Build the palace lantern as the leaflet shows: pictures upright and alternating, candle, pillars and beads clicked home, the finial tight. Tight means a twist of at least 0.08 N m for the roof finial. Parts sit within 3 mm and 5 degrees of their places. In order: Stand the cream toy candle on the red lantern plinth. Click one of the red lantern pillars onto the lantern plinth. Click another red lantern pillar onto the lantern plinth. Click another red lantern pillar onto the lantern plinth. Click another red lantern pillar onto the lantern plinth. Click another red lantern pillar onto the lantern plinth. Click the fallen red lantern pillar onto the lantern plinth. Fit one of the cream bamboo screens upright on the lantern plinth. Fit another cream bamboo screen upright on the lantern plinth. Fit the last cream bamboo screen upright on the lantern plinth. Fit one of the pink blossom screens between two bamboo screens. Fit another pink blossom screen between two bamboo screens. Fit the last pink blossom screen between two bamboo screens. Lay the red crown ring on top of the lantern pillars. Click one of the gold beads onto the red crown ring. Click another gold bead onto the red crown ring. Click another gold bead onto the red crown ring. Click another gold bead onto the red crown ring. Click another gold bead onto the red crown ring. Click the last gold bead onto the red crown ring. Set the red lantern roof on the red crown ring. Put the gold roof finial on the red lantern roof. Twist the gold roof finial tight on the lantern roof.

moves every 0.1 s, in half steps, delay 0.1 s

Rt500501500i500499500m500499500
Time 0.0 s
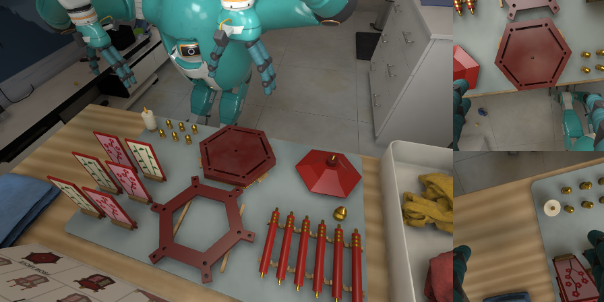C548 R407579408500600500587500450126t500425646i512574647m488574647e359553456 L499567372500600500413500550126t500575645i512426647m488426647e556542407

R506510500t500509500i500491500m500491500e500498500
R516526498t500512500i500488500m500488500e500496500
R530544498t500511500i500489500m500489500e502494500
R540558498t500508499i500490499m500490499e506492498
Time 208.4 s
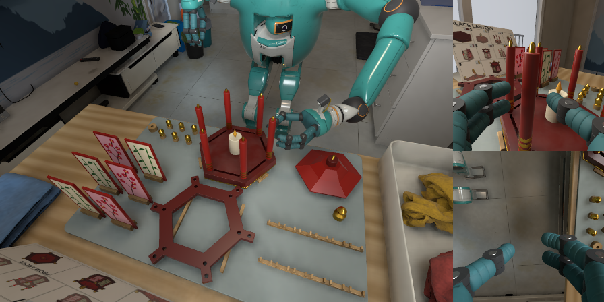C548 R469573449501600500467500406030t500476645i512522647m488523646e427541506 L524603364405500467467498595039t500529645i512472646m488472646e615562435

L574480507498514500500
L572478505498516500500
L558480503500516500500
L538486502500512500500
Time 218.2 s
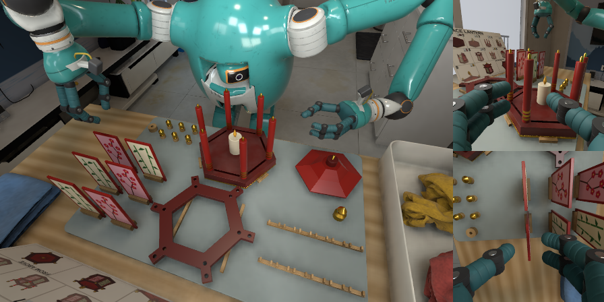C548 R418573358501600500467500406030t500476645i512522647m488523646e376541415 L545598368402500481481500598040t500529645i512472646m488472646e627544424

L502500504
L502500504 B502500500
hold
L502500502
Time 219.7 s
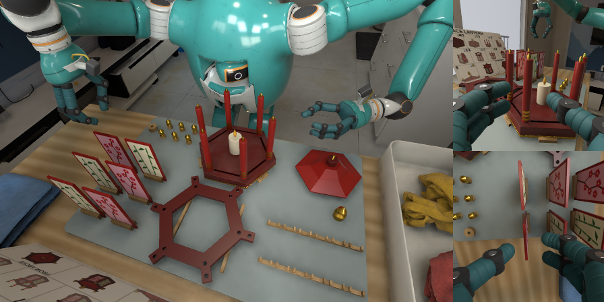C548 R418574357501600500467500406030t500476645i512522647m488523646e375539415 L545598368402500481481500598040t500529645i512472646m488472646e627542422

Re500482506 Le504486476
Re500480508 L500502500e504484472
Re500478508 Le502480466
Re502478508 Le495466446
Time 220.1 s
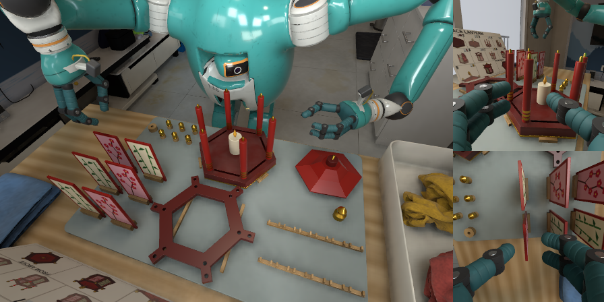C548 R417574357501600500467500406030t500476645i512522647m488523646e375535416 L545598368402499481481500598040t500529645i512472646m488472646e628538416

Re502478508 Le487456428
Re504474510 Le483458424
Re504476510 Le483468430
Re506474510 Le481474440
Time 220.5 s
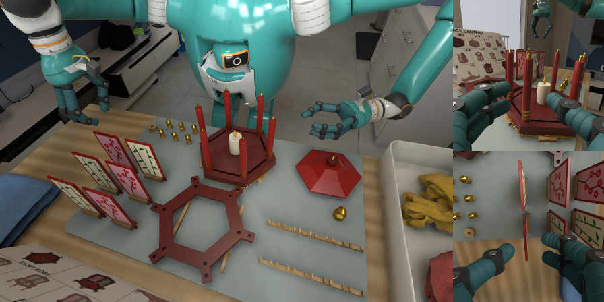C548 R418574357501600500467500406030t500476645i512522647m488523646e376531418 L545598368402500481481500598040t500529645i512472646m488472646e625532405

Re506478510 Le481480450
Re508480510 Le484486460
Re508480510 Le486488470
R500498500e508480508 Le488490476
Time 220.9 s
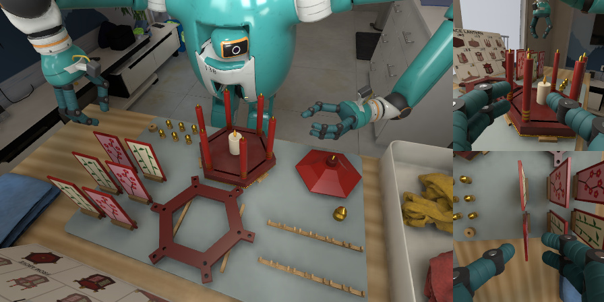C548 R417574357501600500467500406030t500476645i512522647m488523646e378525420 L545598368402500481481500598040t500529645i512472646m488472646e621527392

Re506486506 L500500500e490492482
R500496500e506488506 Le492494490
L500498500
hold
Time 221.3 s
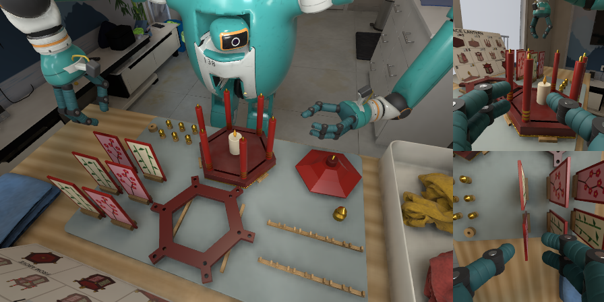C548 R417574357501600500467500406030t500476645i512522647m488523646e379522421 L545598368402500481481500598040t500529645i512472646m488472646e619526389

hold
hold
hold
hold
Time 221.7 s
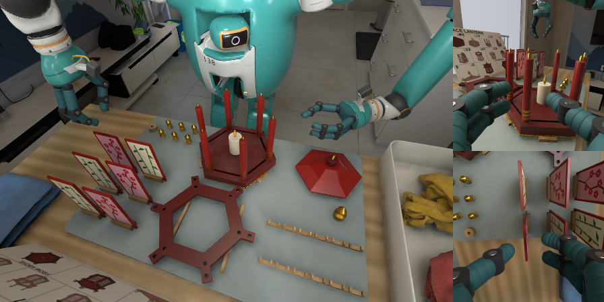C548 R418574357501600500467500406030t500476645i512522647m488523646e379523421 L545598368402500481481500598040t500529645i512472646m488472646e619526389

R510506498t500504500i500497500m500496500 Lt500505500i500495500m500495500
R522516494498500500500t500503499i500497499m500498499 Lt500513500i500487500m500487500
R536528492498500502500t500512496i500490497m500491497 Lt500521500i500479500m500479500
R544532490496500502500t500503499i500497499m500498499e520508480 Lt500520500i500479500m500479500
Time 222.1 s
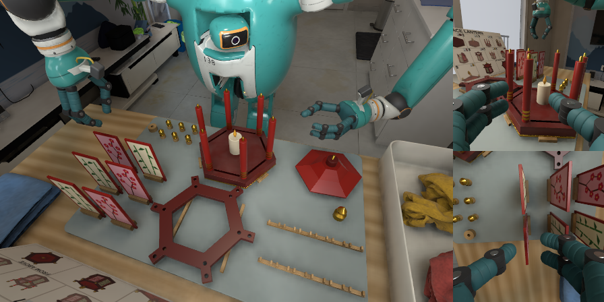C548 R420575357501600500467500406025t500478645i512521647m488521646e380523420 L545598368402500481481500598049t500534645i512468646m488468647e619526389

R548536488496498502500t500509497i500493498m500493498 Li500486500m500486500
R546534488t500498502i500501501m500502502
R542536492498500502500t500504499i500496499m500497500
R534522492t500494503i500505502m500504502
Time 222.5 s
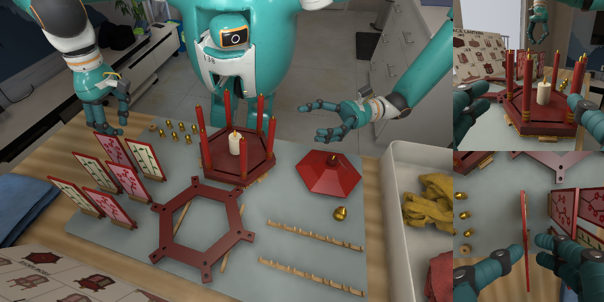C548 R431584354499600498467498405014t500485643i512515645m488516645e386527414 L545598368402500481481500598089t500553645i512448646m488447647e619526389

R522514496
R514510498498500500500m500503501
R506504498
hold
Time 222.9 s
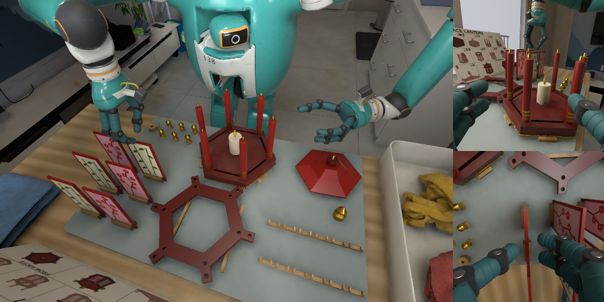C548 R435587353498600496467496406021t500481645i512518646m488519646e387528412 L545598368402500481481500598089t500554645i512447646m488447647e619525389

hold
hold
R500508502
R500520502
R498534502
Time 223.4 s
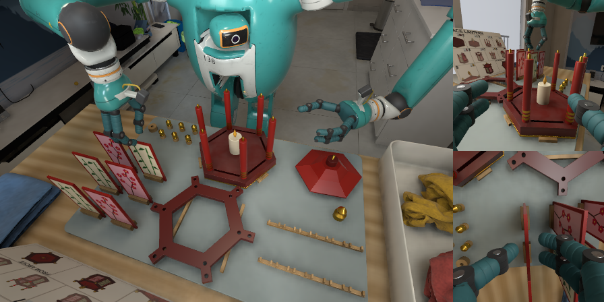C548 R435588353498600496467496406022t500480646i512519647m488519646e387529412 L545598368402500481481500598089t500554645i512447646m488447647e619525389

R498540504
R500544502
R502544502
R502538500
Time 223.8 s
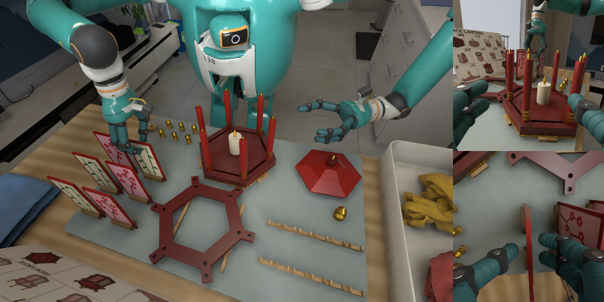C548 R435597354498600496467496406022t500480646i512519647m488519646e387533412 L545598368402500481481500598089t500554645i512447646m488447647e619525389

R500534500e500510500
R498522500
R500510500
hold
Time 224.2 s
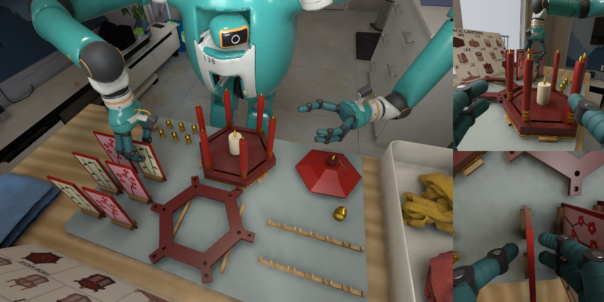C548 R435604354498600496467496406022t500480646i512519647m488519646e387536412 L545598368402500481481500598089t500554645i512447646m488447647e619525389

R500502500
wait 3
Rt500505500i500495500m500496500
hold
Rt500505500i500495500m500496500
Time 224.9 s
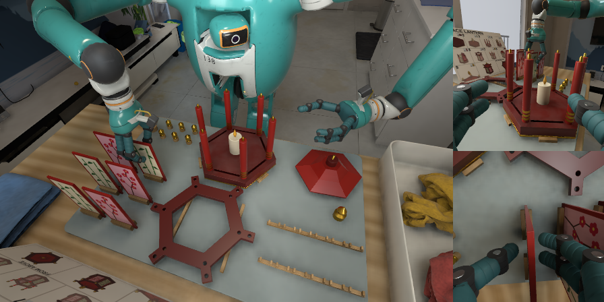C548 R435604354498600496467496406020t500481646i512518647m488518646e387536412 L545598368402500481481500598089t500554645i512447646m488447647e619525389

Rt500505500i500495500m500495500
Rt500505500i500495500
Rt500505500i500495500m500495500
Rt500505500i500495500m500495500
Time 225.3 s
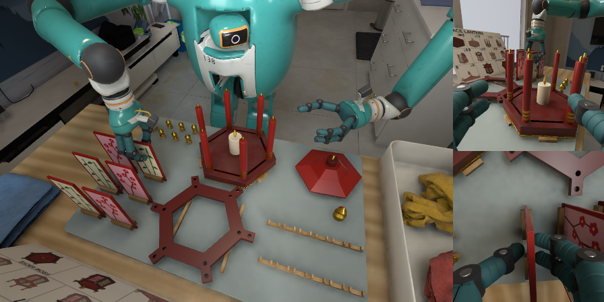C548 R435604354498600496467496406006t500489646i512511647m488512646e387536412 L545598368402500481481500598089t500554645i512447646m488447647e619525389

Rt500505500i500495500m500495500
Rt500500499i500499500m500498500
Rt500510495i500492496m500493497
Rt500520489i500484492m500486493
Rt500527483i500479488m500480489
Rt500526484i500480489
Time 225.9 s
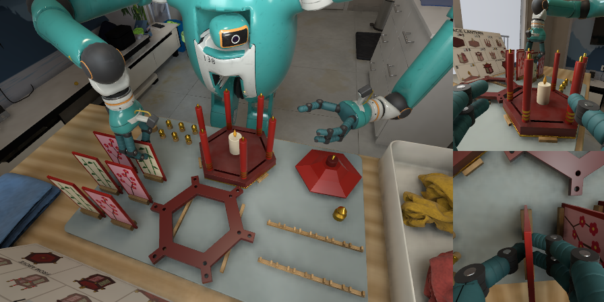C548 R435604354498600496467496406000t500492645i512508646m488508646e387536412 L545598368402500481481500598089t500554645i512447646m488447647e619525389

hold
Rt500525485i500480490
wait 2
R500494500
R500490500
R500484500
R500482500
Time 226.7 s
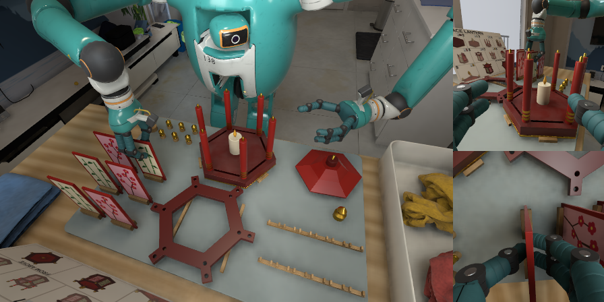C548 R435603354498600496467495406000t500492645i512508646m488508646e387536412 L545598368402500481481500598089t500554645i512447646m488447647e619525389

R500480500
R500480500
R500482500
R500484500
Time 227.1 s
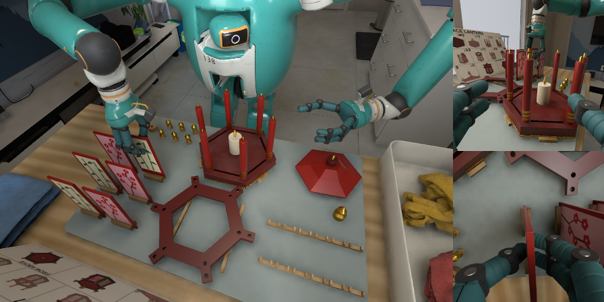C548 R435599354498600496467495406000t500492645i512508646m488508646e387534412 L545598368402500481481500598089t500554645i512447646m488447647e619525389

R500490500
R500494500
hold
hold
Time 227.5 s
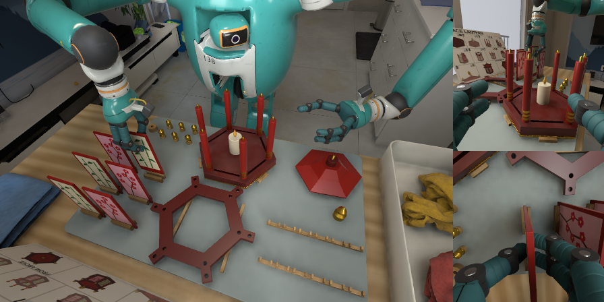C548 R435596354498600496467496406000t500492645i512508646m488508646e387533412 L545598368402500481481500598089t500554645i512447646m488447647e619525389

hold
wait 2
R502478500
R504452500
R504426500
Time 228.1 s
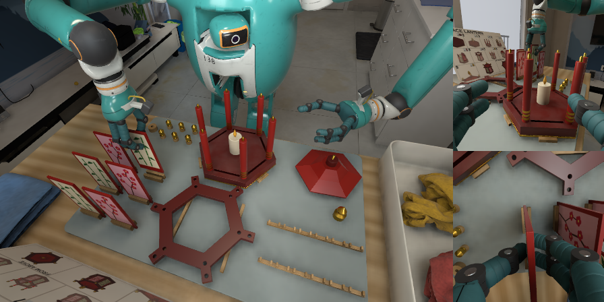C548 R435593354499600496468495406000t500492645i512508646m488508646e387532412 L545598368402500481481500598089t500554645i512447646m488447647e619525389

R506412502
R512404500e512448500
R524408500
R538416502500502500500
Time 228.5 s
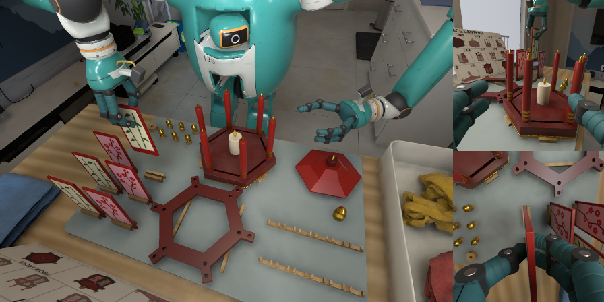C548 R437574354498600495467495406000t500492645i512508646m488508646e388523412 L545597368402500481481500598089t500554645i512447646m488447647e619525389

R548422502
R556424499
R562432499
R570450497500502500500
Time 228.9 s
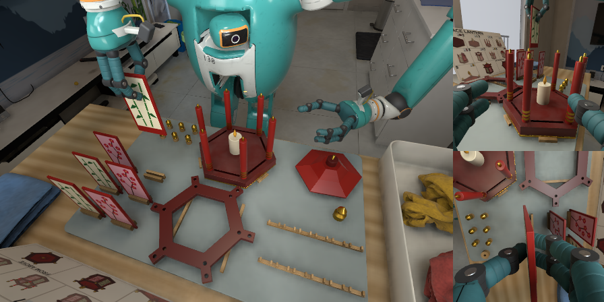C548 R448557354499600495467495406000t500492645i512508646m488508646e395514409 L545598368402500481481500598089t500554645i512447646m488447647e619525389

R580470493e560474473
R588490491
R596500491
R596504491
